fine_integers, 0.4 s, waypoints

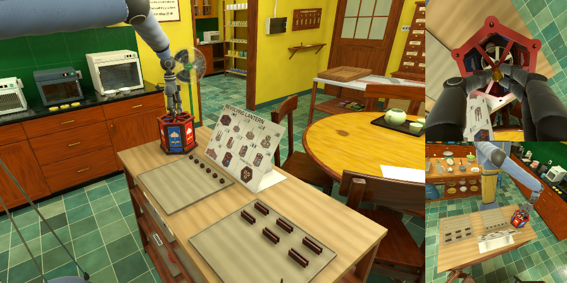R 899 76 213, 0 -2 -100, 74 67 -1, 11, tips 0 -18 177, 15 16 178, -15 16 178. Base. Camera 307 -1088 679, 52 72 -45, 80 -60 -5
89910,7592,21264,12743,28603,-255,1135,0,-1783,17656,1517,1579,17789,-1517,1624,17789,0,0,0

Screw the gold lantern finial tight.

89876,7653,21323,16496,26613,-152,34,0,296,16708,1517,125,17213,-1517,110,17182,-2,2,2
